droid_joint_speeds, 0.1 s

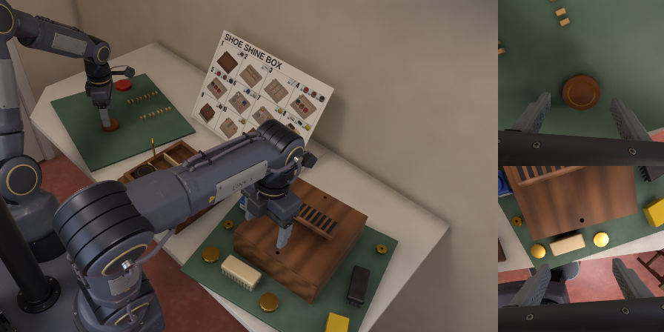R joints 10 -6 2 104 -20 81 1, 332 -333 1124, 0 0 -100, -10 -100 0, 80. L joints 11 21 -10 100 -19 53 -50, 427 373 959, 0 0 -100, -66 -76 0, 78. Torso joints 530. Base. Camera -108 -627 1825, 55 44 -71, 66 -75 5

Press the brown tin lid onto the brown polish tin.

[0.00, 0.00, 0.00, 0.00, 0.00, 0.00, 0.00, 0.27, 0.03, 0.05, -0.01, 0.05, -0.01, -0.11, 0.00, 0.29, 0.000, 0.000, 0.000, 0.00]
